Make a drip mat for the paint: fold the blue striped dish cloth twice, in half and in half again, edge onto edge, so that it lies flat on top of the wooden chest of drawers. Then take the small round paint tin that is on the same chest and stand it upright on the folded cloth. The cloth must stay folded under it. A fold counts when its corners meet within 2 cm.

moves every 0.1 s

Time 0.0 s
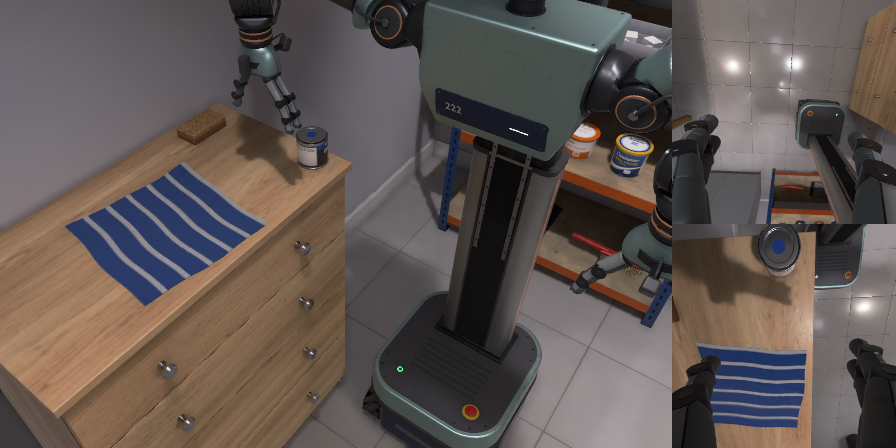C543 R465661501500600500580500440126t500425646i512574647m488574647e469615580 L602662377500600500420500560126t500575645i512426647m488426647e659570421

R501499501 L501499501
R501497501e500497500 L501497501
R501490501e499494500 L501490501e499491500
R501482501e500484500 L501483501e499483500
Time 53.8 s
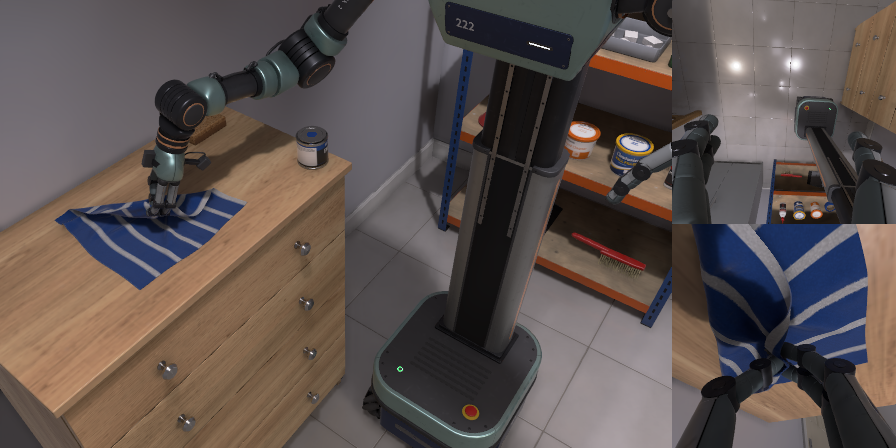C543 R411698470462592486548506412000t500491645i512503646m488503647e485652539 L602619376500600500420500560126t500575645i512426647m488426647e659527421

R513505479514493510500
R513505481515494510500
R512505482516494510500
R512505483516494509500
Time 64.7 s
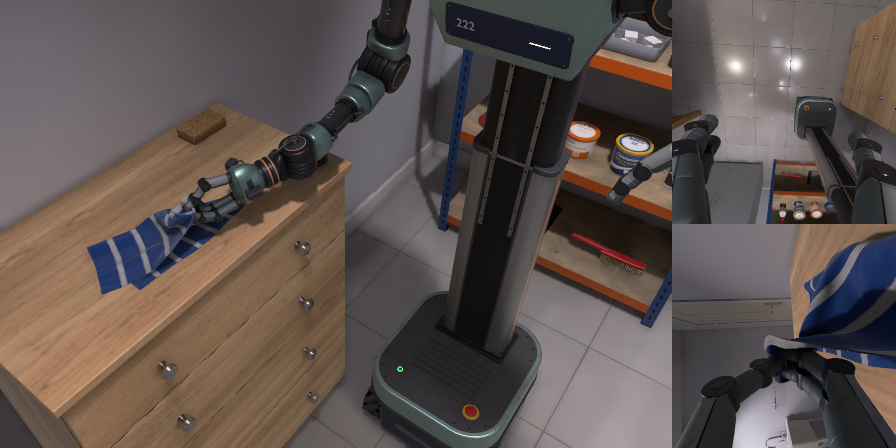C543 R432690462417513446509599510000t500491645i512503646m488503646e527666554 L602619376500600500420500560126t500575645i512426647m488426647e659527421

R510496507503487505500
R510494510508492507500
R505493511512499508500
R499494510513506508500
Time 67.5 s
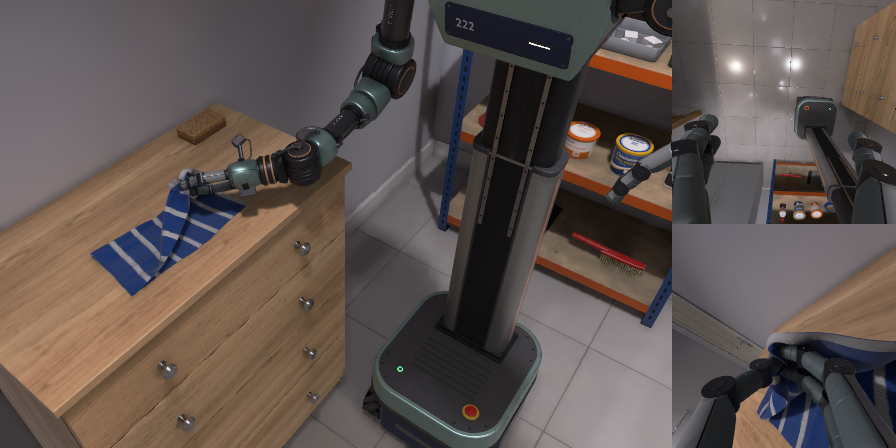C543 R426691480401512489502574567000t500491645i512503646m488503646e530667550 L602619376500600500420500560126t500575645i512426647m488426647e659527421

R510517504496509499500
R506510503
R502502502499502499500
R500500502
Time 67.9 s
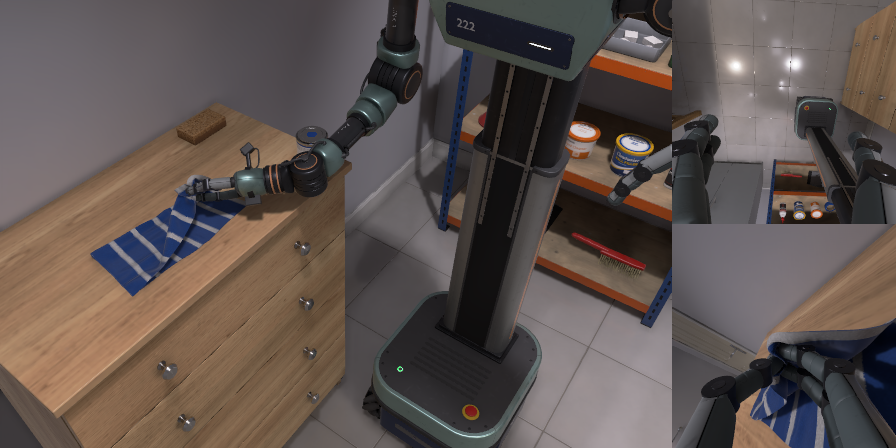C543 R428695481401514495507576564000t500491645i512503646m488503646e533668546 L602619376500600500420500560126t500575645i512426647m488426647e659527421

hold
hold
hold
hold
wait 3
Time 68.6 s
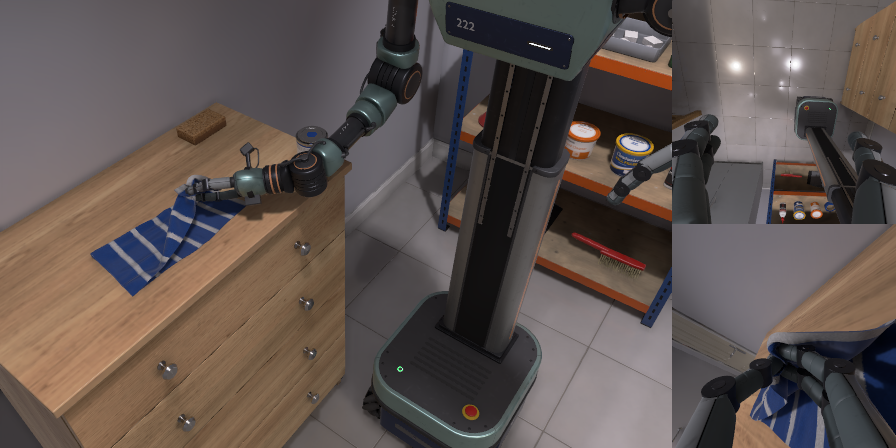C543 R428695481401514495507576564000t500491645i512503646m488503646e533668546 L602619376500600500420500560126t500575645i512426647m488426647e659527421

R504500503501499501500
R508501506502498502500
R509502507502497502500
R508502506502497502500
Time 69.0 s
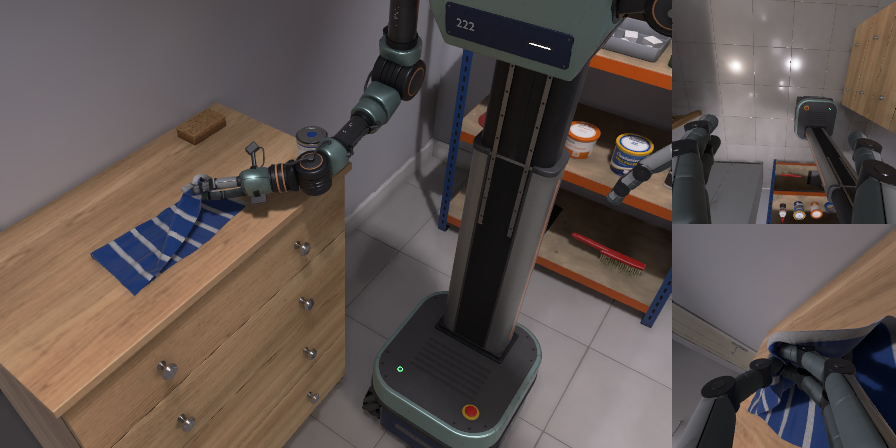C543 R431696483401511492503574567000t500491645i512503646m488503646e535668548 L602619376500600500420500560126t500575645i512426647m488426647e659527421

R505500504
R502500502
hold
hold
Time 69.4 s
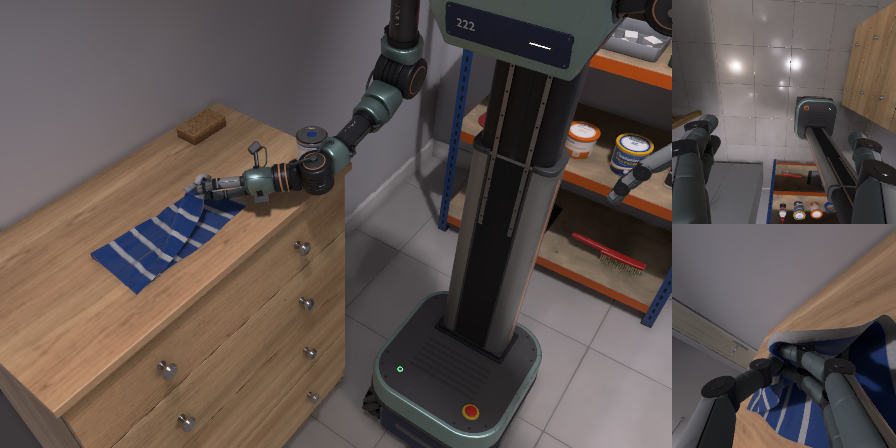C543 R432696483401511491502574567000t500491645i512503646m488503646e536667549 L602619376500600500420500560126t500575645i512426647m488426647e659527421

hold
hold
hold
hold
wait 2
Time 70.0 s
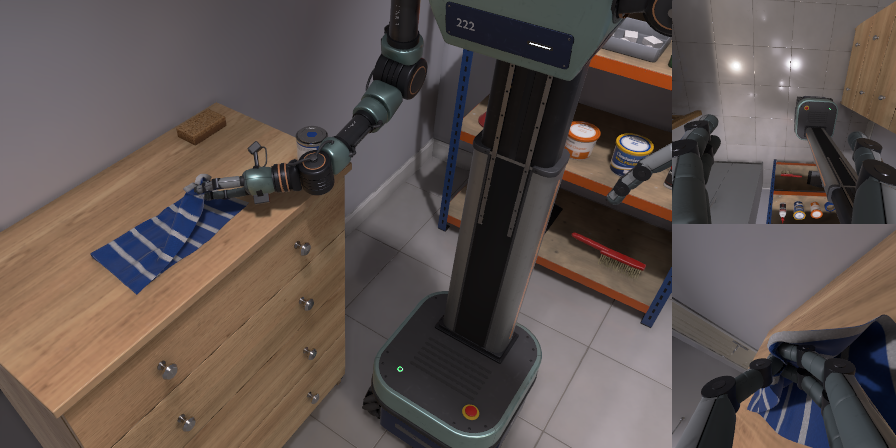C543 R432696483401511491502574567000t500491645i512503646m488503646e536667549 L602619376500600500420500560126t500575645i512426647m488426647e659527421

R499500506501500500500
R499500510
R500499508
R500499504
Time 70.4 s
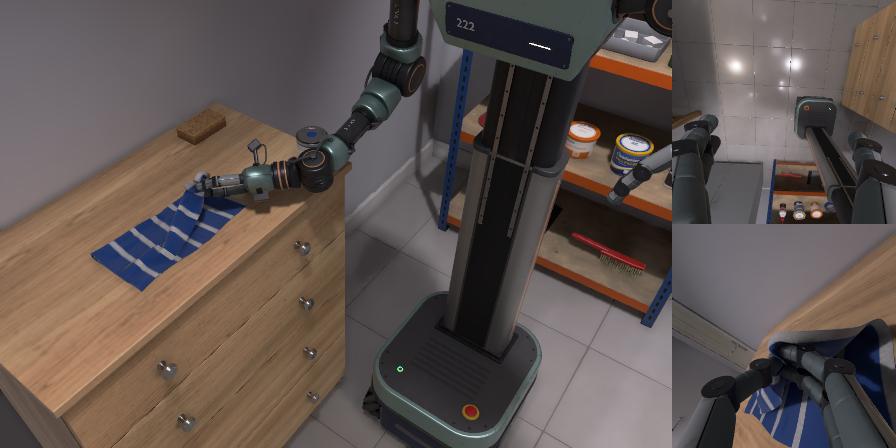C543 R432696486401511491502573568000t500491645i512503646m488503646e536667551 L602619376500600500420500560126t500575645i512426647m488426647e659527421

hold
hold
hold
hold
Rt500516492i500490494m500488494
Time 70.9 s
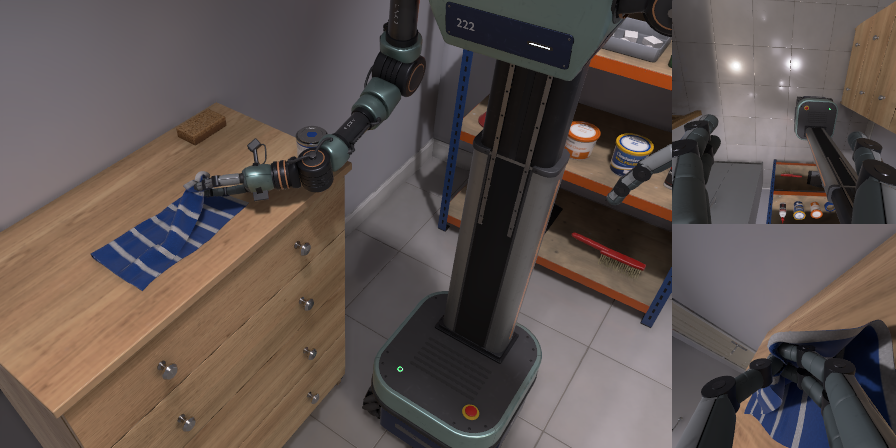C543 R432696486401511492502573568000t500491645i512503646m488503646e535667552 L602619376500600500420500560126t500575645i512426647m488426647e659527421

Rt500502497i500503498m500502498
Rt500485500i500520500m500520500
Rt500477501i500521501m500522500
Rt500478502i500524501m500524501
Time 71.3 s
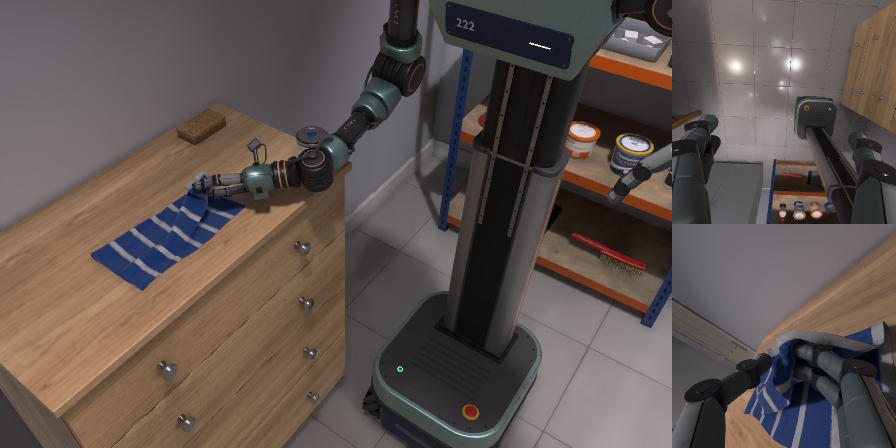C543 R432696486401511491502573568028t500475645i512520646m488520646e535667552 L602619376500600500420500560126t500575645i512426647m488426647e659527421

Rt500489501i500514501
Ri500507500m500507500
hold
hold
hold
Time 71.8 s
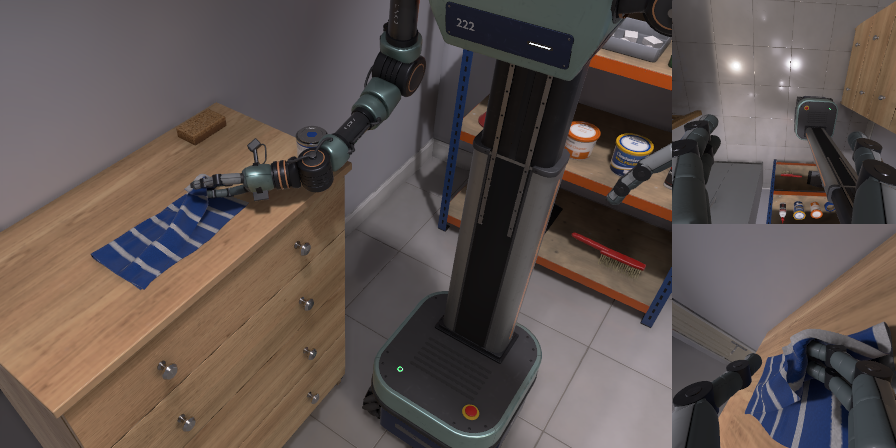C543 R432696486401511492502573568045t500468646i512530647m488530646e535667552 L602619376500600500420500560126t500575645i512426647m488426647e659527421

hold
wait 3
R504499503
R513497508499501500500
R521494512
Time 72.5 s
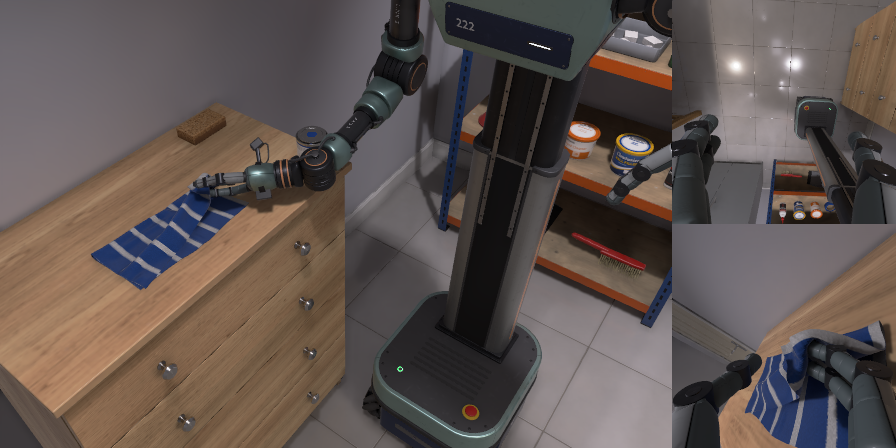C543 R434696487401511492503574568045t500468646i512530647m488531646e538667553 L602619376500600500420500560126t500575645i512426647m488426647e659527421

R523491513500500501500
R522487513500500501500
R520483511499500499500
R515479507498501496500
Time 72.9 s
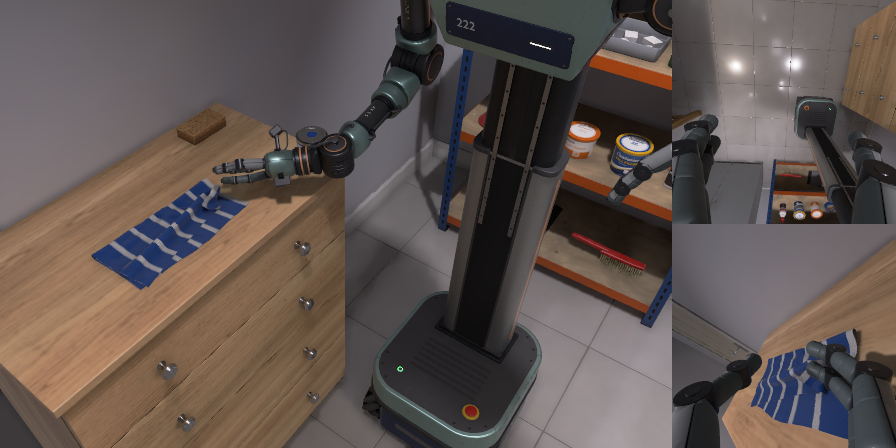C543 R443691492401511492503574567045t500468646i512530647m488531646e547664559 L602619376500600500420500560126t500575645i512426647m488426647e659527421

R511474504497502492500
R507472502496503489500
R504473501495503487500
R502475500495503486500
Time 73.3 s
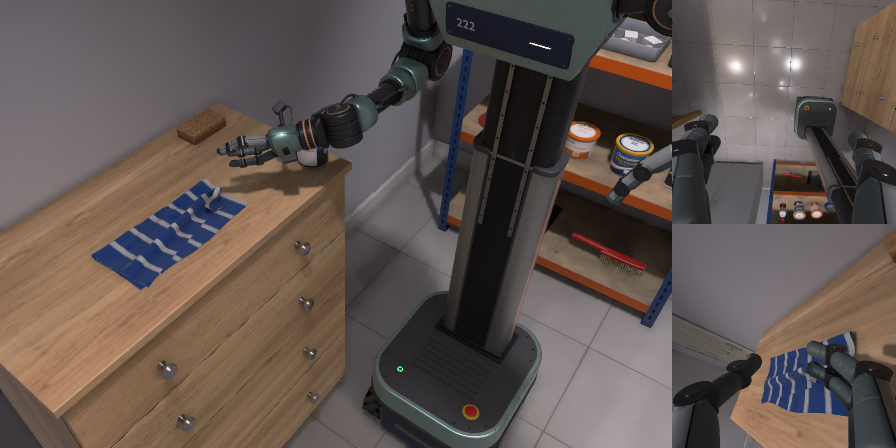C543 R447680493404527495518576563045t500468646i512530647m488531646e550663560 L602619376500600500420500560126t500575645i512426647m488426647e659527421

R501479500496502487500
R501485500497501490500
hold
R500498501499501499500
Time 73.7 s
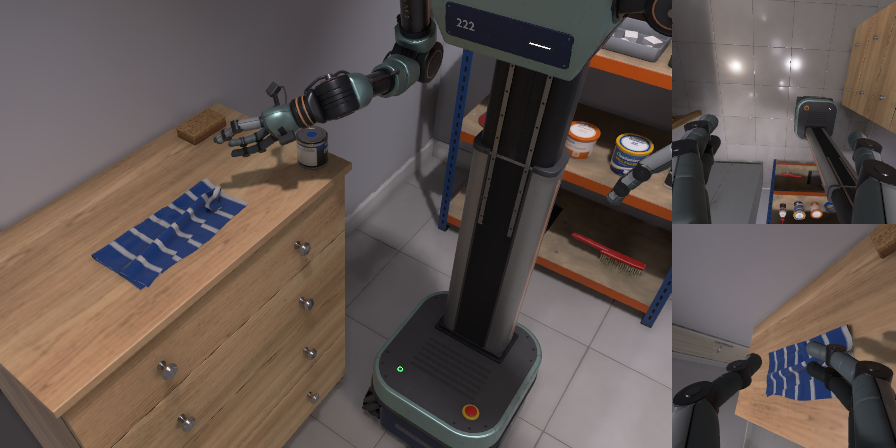C543 R447674493408540495530575559045t500468646i512530647m488531646e546664560 L602619376500600500420500560126t500575645i512426647m488426647e659527421

hold
hold
R498504500498503497500t500508500i500492500m500493500
R495508498496507494500t500513500i500488500m500488500
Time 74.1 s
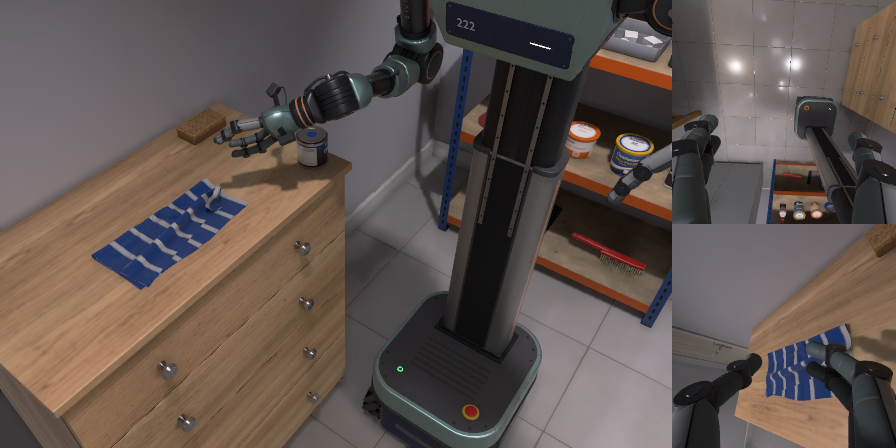C543 R447675492409542497533575557042t500470646i512529647m488529646e545664558 L602619376500600500420500560126t500575645i512426647m488426647e659527421

R493509497495510491500i500488500m500488500
R493510497494512489500t500504499i500497500m500498500
R493509497494512489500t500509497i500493498m500493498
R494508498494512489500t500503499i500498499m500498499
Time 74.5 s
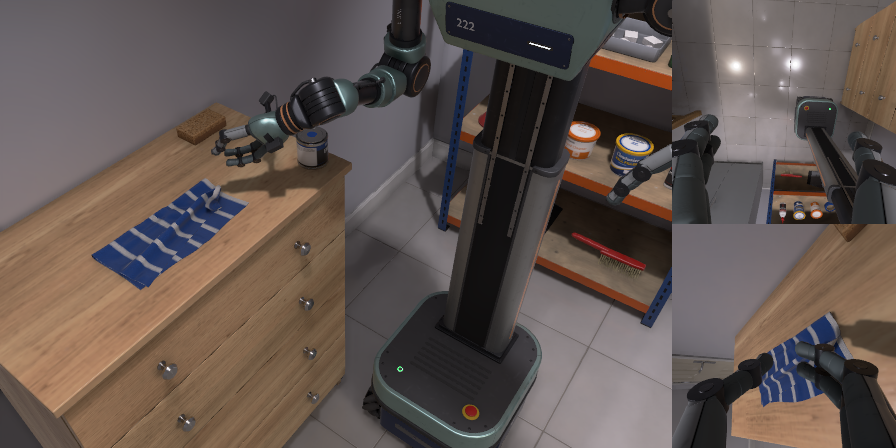C543 R444679491417555508552573544020t500482645i512519646m488520646e537667550 L602619376500600500420500560126t500575645i512426647m488426647e659527421

R494506498494513489500t500508498i500494499m500494499
R494506498493513488500t500497501i500500501m500500501
R494507498493512488500t500501500i500499500m500499500
R495507498494512489500t500496502i500502501m500501501
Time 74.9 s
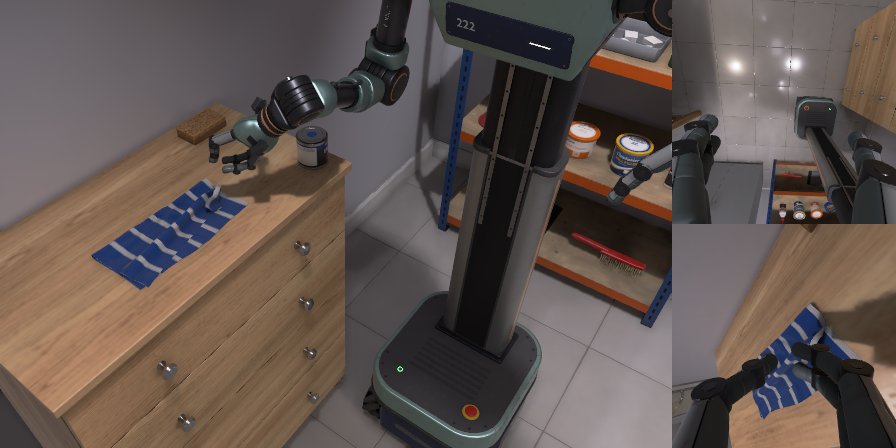C543 R442683490430569516571566526014t500485644i512515646m488516646e524668544 L602619376500600500420500560126t500575645i512426647m488426647e659527421

R495506498494512489500
R494506499493512488500
R494506499493512488500
R494505499494513488500
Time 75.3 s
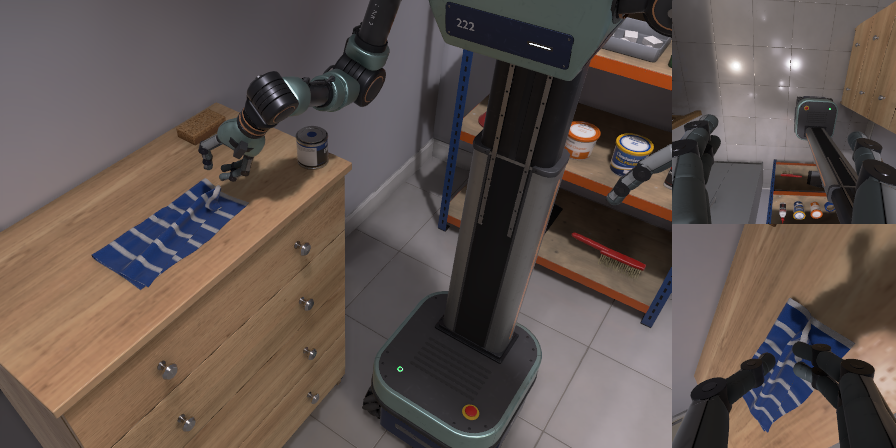C543 R440686489446582521584554505017t500483646i512517647m488517647e511665541 L602619376500600500420500560126t500575645i512426647m488426647e659527421

R495505499494512489500
R495506499493512489500
R494507499493512489500
R494506499494512489500
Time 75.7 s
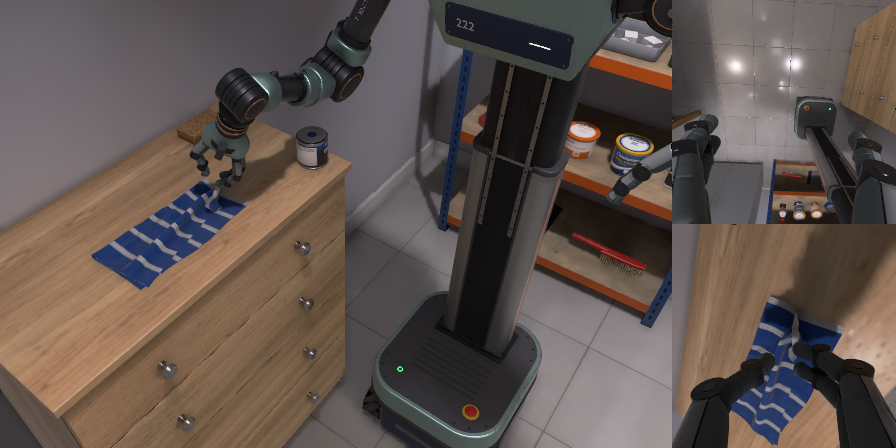C543 R438690488465591521591539484017t500482646i512517647m488517647e499661539 L602619376500600500420500560126t500575645i512426647m488426647e659527421

R494506499494512489500
R494507498493512488500
R494508499493512488500
R494508499494512489500
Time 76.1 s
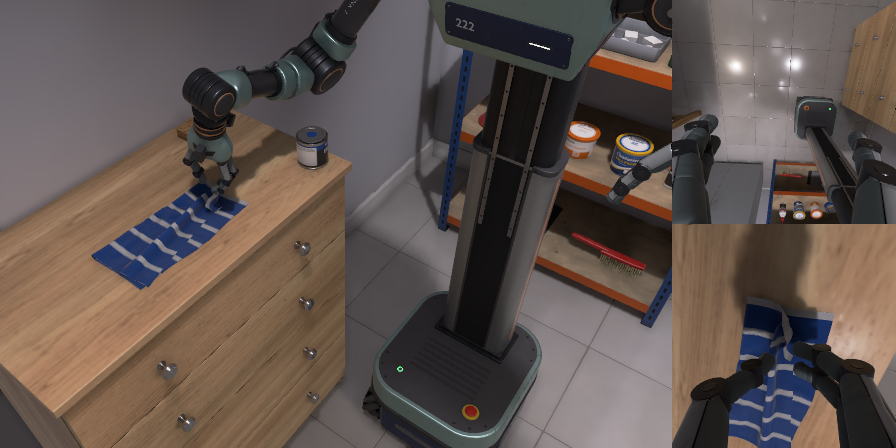C543 R435693487485597517591520465017t500482646i512517647m488517647e490656539 L602619376500600500420500560126t500575645i512426647m488426647e659527421

R493509499494512490500
R493510499493512490500
R495510500494510491500
R497508500496507494500
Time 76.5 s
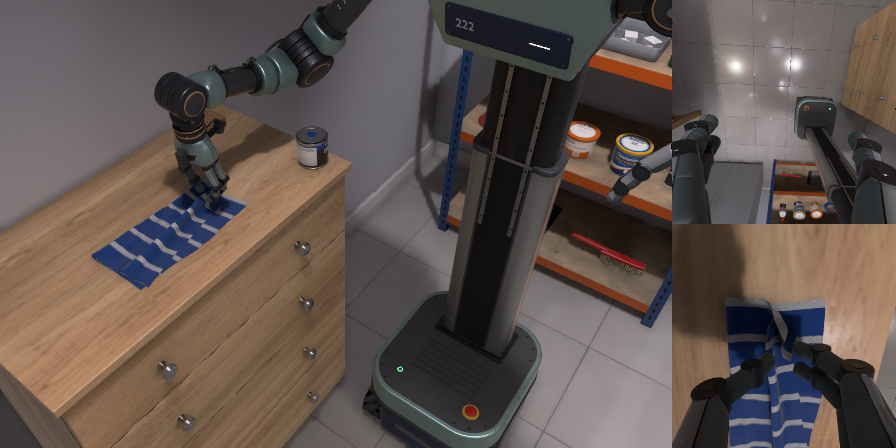C543 R433698486503599510585503448017t500482646i512517647m488517647e484652539 L602619376500600500420500560126t500575645i512426647m488426647e659527421

R499504501498503497500
R501500501499501499500
hold
R501499501
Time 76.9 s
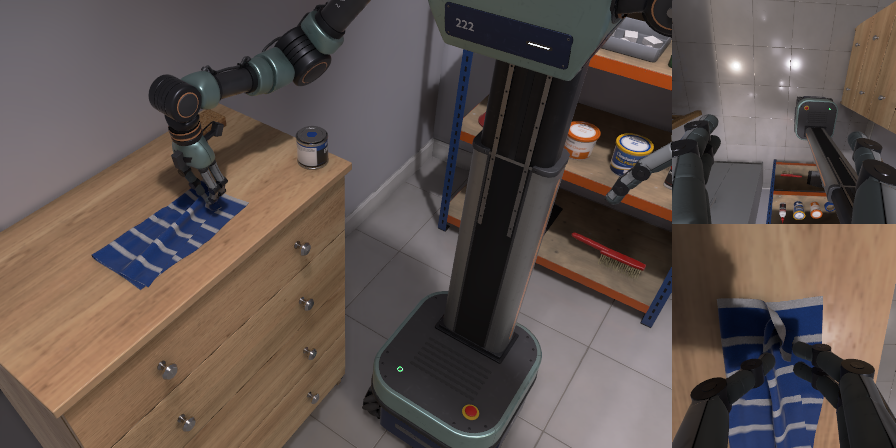C543 R433699486506599508584499445017t500482646i512517647m488517647e483651539 L602619376500600500420500560126t500575645i512426647m488426647e659527421

R501501501
R502507500
R503513500
R503515501
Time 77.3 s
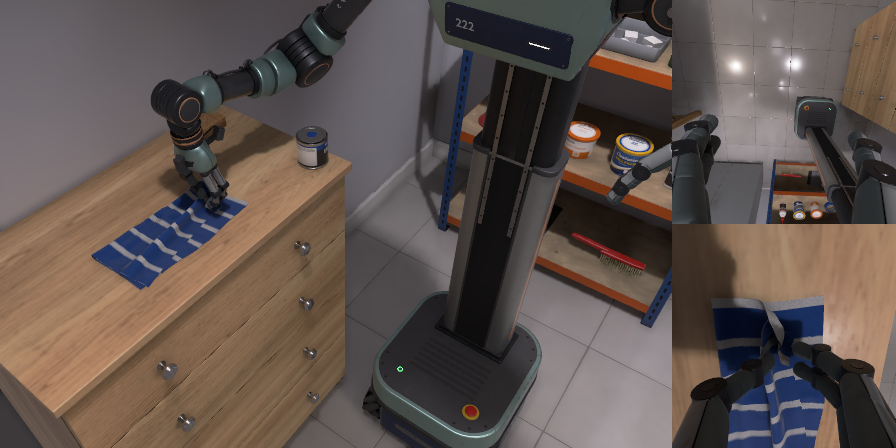C543 R433703485506599508584499446017t500482646i512517647m488517647e484652538 L602619376500600500420500560126t500575645i512426647m488426647e659527421

R503513502
R502508502
hold
hold
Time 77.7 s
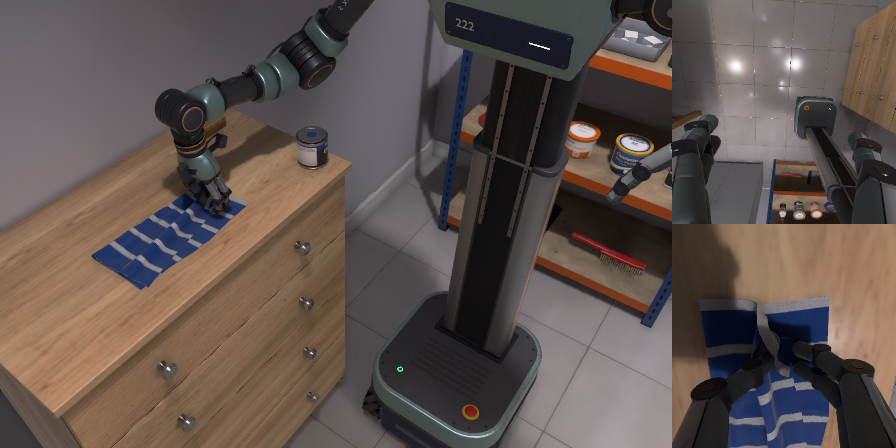C543 R433707486506599508584499446017t500482646i512517647m488517647e485653538 L602619376500600500420500560126t500575645i512426647m488426647e659527421

hold
hold
hold
R501498500
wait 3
Rt500506500i500495500m500495500
hold
